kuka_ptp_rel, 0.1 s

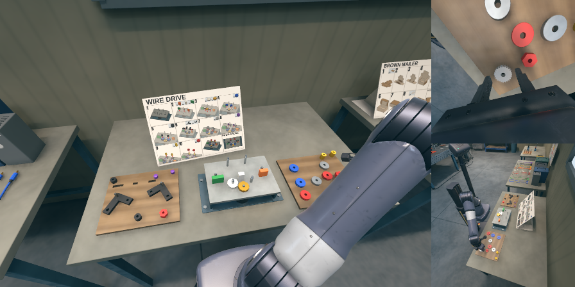R joints 61 48 75 0 57 -138, 310 -453 42, 0 0 -100, 97 -23 0, 54. Torso joints 500. Base. Head -10 46. Camera 20 138 677, 69 -12 -72, -17 -99 0

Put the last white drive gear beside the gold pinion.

PTP_REL {A1 0.03, A2 0.31, A3 0.18, A4 0.00, A5 -0.49, A6 -0.03}
